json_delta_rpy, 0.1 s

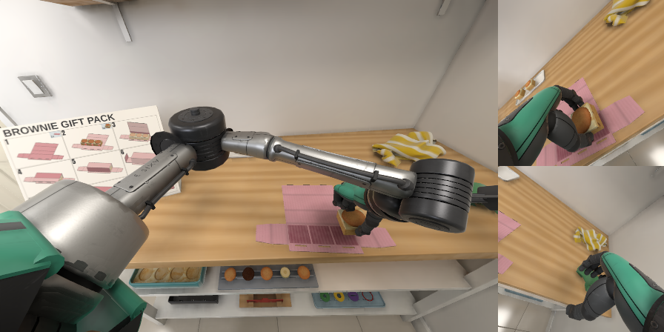R 530 -306 211, -1 0 -100, 95 32 -1, 69, tips 15 5 124, 21 88 126, 4 88 125, -12 89 122, -27 88 110. L 451 -43 69, 1 0 -100, -92 -40 -1, 47, tips 15 -15 124, 24 -77 125, 6 -77 125, -10 -43 56, -22 -41 51. Base. Head 28 30. Camera 142 43 414, 69 41 -60, 46 -88 -7

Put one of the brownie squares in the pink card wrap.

{"right": {"grip": 0.72}, "left": {"position": {"x": -1.0, "y": 1.2, "z": -3.9}, "grip": 0.34}}
